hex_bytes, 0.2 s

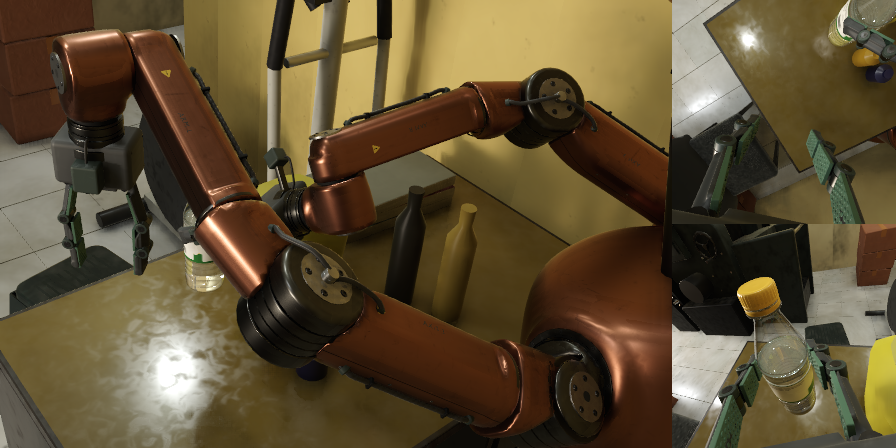R -142 740 1009, -78 47 41, 46 1 89, 61. L -242 664 821, 0 100 0, 100 0 -9, 70. Camera 989, 5 58 81, 100 -9 0

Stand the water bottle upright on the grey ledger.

9588707387DE80A81B9D38008008008008008007E8
